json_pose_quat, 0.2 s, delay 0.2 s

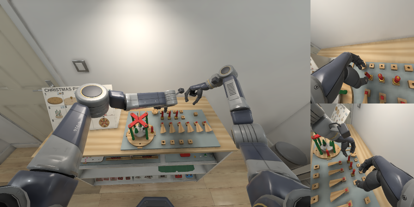R 614 -221 193, -26 22 -94, 65 76 0, 31, tips 15 24 125, 24 70 126, 6 70 126, -10 40 66, -21 39 60. L 616 -49 119, 13 -18 -97, -82 -57 0, 31, tips 15 -24 124, 24 -70 125, 6 -70 125, -10 -40 66, -21 -39 60. Base. Camera 119 -1 620, 74 1 -67, 1 -100 0
{"right": {"position": [0.614, -0.221, 0.193], "rotation": [0.164, -0.341, -0.924, -0.059], "gripper": 0.031, "thumb": [0.015, 0.024, 0.125], "index": [0.024, 0.070, 0.126], "middle": [0.006, 0.070, 0.126], "ring": [-0.010, 0.040, 0.066], "little": [-0.021, 0.039, 0.060]}, "left": {"position": [0.616, -0.049, 0.119], "rotation": [0.051, 0.879, -0.463, 0.100], "gripper": 0.031, "thumb": [0.015, -0.024, 0.124], "index": [0.024, -0.070, 0.125], "middle": [0.006, -0.070, 0.125], "ring": [-0.010, -0.040, 0.066], "little": [-0.021, -0.039, 0.060]}, "base": [0.000, 0.000, 0.000]}

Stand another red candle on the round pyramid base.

{"left": {"position": [0.616, -0.048, 0.101], "ring": [-0.010, -0.041, 0.066]}}
